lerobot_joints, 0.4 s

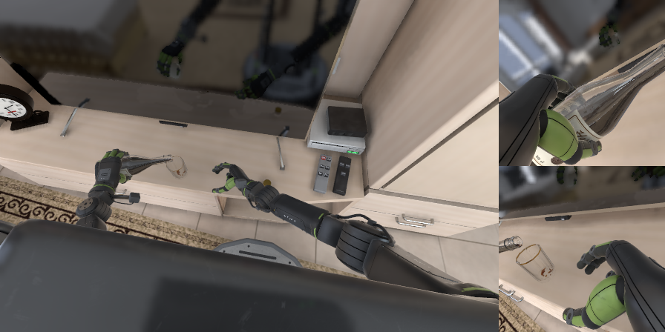R joints 29 0 -81 47 -138 -7 -118, 399 187 74, -15 83 -55, 98 17 0, 61, tips 15 9 125, 24 85 126, 6 85 125, -10 40 66, -21 39 60. L joints -16 15 28 76 116 -15 -98, 387 506 101, 55 16 -82, -78 -25 -57, 56, tips 17 -11 124, 20 -83 125, 3 -82 126, -13 -83 122, -28 -89 109. Torso joints 207. Camera 84 14 810, 47 8 -88, 17 -98 0
{"right_j1.pos": 28.6, "right_j2.pos": -0.1, "right_j3.pos": -80.6, "right_j4.pos": 46.9, "right_j5.pos": -138.3, "right_j6.pos": -7.1, "right_j7.pos": -118.3, "right_grip.pos": 63, "right_thumb_x.pos": 14.8, "right_thumb_y.pos": 9.0, "right_thumb_z.pos": 124.6, "right_index_x.pos": 23.7, "right_index_y.pos": 84.7, "right_index_z.pos": 125.6, "right_middle_x.pos": 5.8, "right_middle_y.pos": 84.5, "right_middle_z.pos": 125.5, "right_ring_x.pos": -9.6, "right_ring_y.pos": 40.2, "right_ring_z.pos": 66.0, "right_little_x.pos": -21.4, "right_little_y.pos": 39.3, "right_little_z.pos": 59.7, "left_j1.pos": -16.3, "left_j2.pos": 15.2, "left_j3.pos": 28.3, "left_j4.pos": 76.3, "left_j5.pos": 116.1, "left_j6.pos": -14.7, "left_j7.pos": -98.4, "left_grip.pos": 58, "left_thumb_x.pos": 17.3, "left_thumb_y.pos": -11.2, "left_thumb_z.pos": 124.2, "left_index_x.pos": 20.3, "left_index_y.pos": -82.6, "left_index_z.pos": 125.3, "left_middle_x.pos": 3.1, "left_middle_y.pos": -81.9, "left_middle_z.pos": 125.6, "left_ring_x.pos": -13.3, "left_ring_y.pos": -82.7, "left_ring_z.pos": 121.6, "left_little_x.pos": -28.1, "left_little_y.pos": -88.6, "left_little_z.pos": 109.5, "t1.pos": 207.1}

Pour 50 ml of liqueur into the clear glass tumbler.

{"right_j1.pos": 28.5, "right_j2.pos": -0.1, "right_j3.pos": -80.6, "right_j4.pos": 46.9, "right_j5.pos": -138.3, "right_j6.pos": -7.1, "right_j7.pos": -118.3, "right_grip.pos": 64, "right_thumb_x.pos": 14.9, "right_thumb_y.pos": 8.3, "right_thumb_z.pos": 124.5, "right_index_x.pos": 23.6, "right_index_y.pos": 84.9, "right_index_z.pos": 125.6, "right_middle_x.pos": 5.8, "right_middle_y.pos": 84.7, "right_middle_z.pos": 125.5, "right_ring_x.pos": -9.7, "right_ring_y.pos": 40.3, "right_ring_z.pos": 65.6, "right_little_x.pos": -20.7, "right_little_y.pos": 39.1, "right_little_z.pos": 59.4, "left_j1.pos": -16.6, "left_j2.pos": 15.4, "left_j3.pos": 27.9, "left_j4.pos": 76.8, "left_j5.pos": 116.0, "left_j6.pos": -14.3, "left_j7.pos": -97.8, "left_grip.pos": 43, "left_thumb_x.pos": 21.2, "left_thumb_y.pos": -68.3, "left_thumb_z.pos": 101.1, "left_index_x.pos": 20.1, "left_index_y.pos": -48.6, "left_index_z.pos": 117.3, "left_middle_x.pos": 4.1, "left_middle_y.pos": -62.7, "left_middle_z.pos": 121.1, "left_ring_x.pos": -12.1, "left_ring_y.pos": -76.1, "left_ring_z.pos": 120.1, "left_little_x.pos": -27.9, "left_little_y.pos": -87.9, "left_little_z.pos": 109.9, "t1.pos": 207.2}
